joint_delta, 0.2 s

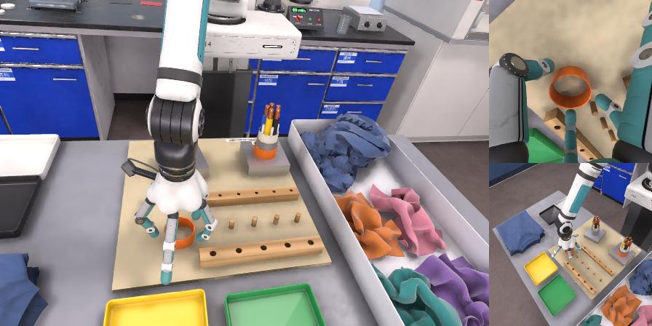R joints 15 48 98 0 34 -110, 589 -146 43, 0 0 -100, -9 100 0, 77, tips 0 -46 147, 113 -36 129, 27 38 147, -27 38 147, -113 -36 129. Torso joints 756. Camera 995 -156 548, -74 23 -63, 21 97 11

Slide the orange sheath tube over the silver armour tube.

R500501498500501500491t500506500i499500500m497495500r503495500l500500500
